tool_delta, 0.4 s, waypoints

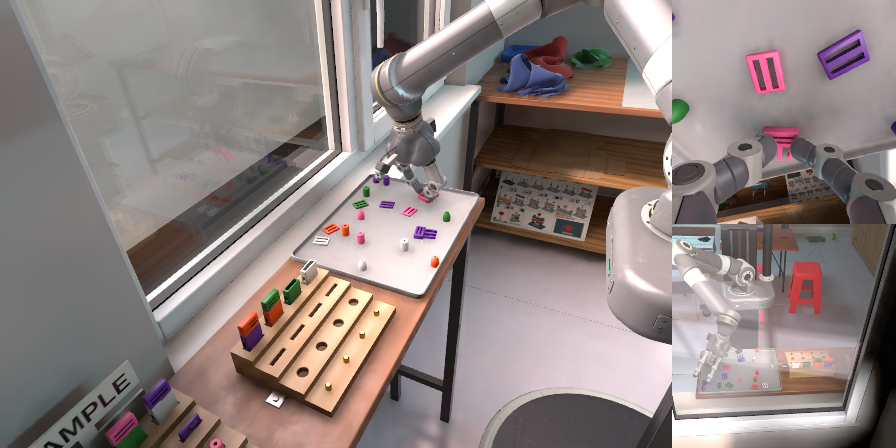R 157 515 884, 22 95 21, -60 -4 80, 10, tips 0 -18 176, 30 116 165, 0 15 178, -30 116 165. Camera 552, -5 56 83, 100 8 0

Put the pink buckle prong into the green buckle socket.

R491500465499501501490t500503499i500498502m500495499r500497502
